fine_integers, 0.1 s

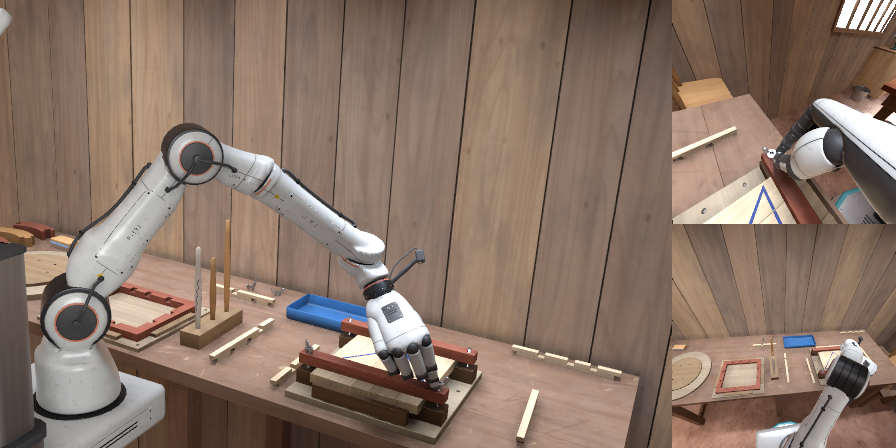R 429 -577 115, 25 -35 -90, -82 -58 0, 0, tips 23 56 176, 24 76 178, 9 64 89, -15 61 79, -32 59 72. Base. Camera -841 -907 790, 88 39 -27, 42 -91 6
42869,-57657,11514,25593,-13261,5802,0,2277,5635,17614,2368,7563,17827,950,6372,8912,-1478,6080,7931,-3168,5924,7190,0,0,0

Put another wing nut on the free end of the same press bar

43053,-57516,11575,25146,-14015,5558,0,2315,7396,16965,2691,5685,17150,949,6373,8903,-1510,6114,7908,-3107,5920,7177,6,13,1
